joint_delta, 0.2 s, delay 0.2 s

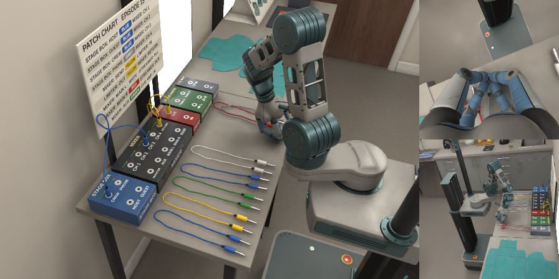R joints -23 62 18 132 24 44 -75, 313 -155 875, -39 -6 -92, 85 35 -39, 10, tips 0 -14 157, 14 0 157, 0 14 158, -14 0 158. Torso joints 588. Base. Camera 215 845 1758, 24 -69 -68, -94 -35 2

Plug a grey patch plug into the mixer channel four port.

R497502496506499499501500t500500500i500500501m500500500r500500499 B500500500
